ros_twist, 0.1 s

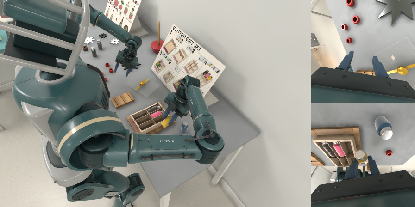R 377 -94 90, -45 3 -89, 17 -98 -11, 29. L 329 316 85, -37 21 -90, 75 -51 -43, 56. Base. Camera 55 -528 868, 32 54 -78, 86 -51 0

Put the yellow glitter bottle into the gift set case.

right_twist: {linear: {x: -0.012, y: 0.078, z: 0.010}, angular: {x: -0.23, y: 0.63, z: -0.25}}
right_gripper: {position: 0.024}
left_twist: {linear: {x: -0.016, y: 0.172, z: 0.003}, angular: {x: 0.46, y: -0.29, z: 0.42}}
left_gripper: {position: 0.056}
cmd_vel: {linear: {x: 0.000, y: 0.000}, angular: {z: 0.00}}
